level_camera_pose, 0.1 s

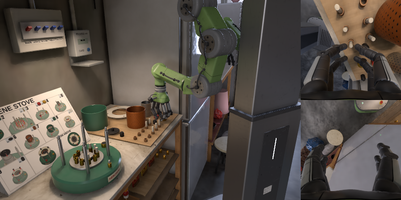R 472 271 1445, 0 100 0, -91 0 -41, 126, tips 18 -74 147, 18 74 147, -18 74 147, -18 -74 147. L 40 480 1095, 0 100 -1, -71 1 71, 17, tips 18 16 147, 18 -16 147, -18 -16 146, -18 16 147. Base. Camera 542, -1 33 95, 100 4 0
R618568611500600500409500459126t500500500i500500500m500500500r500500500 L510620524500600499429501571017t500500500i500500500m500500500r500500500 B500500500

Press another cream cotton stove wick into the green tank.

L510622524500600500429500571017m500501500
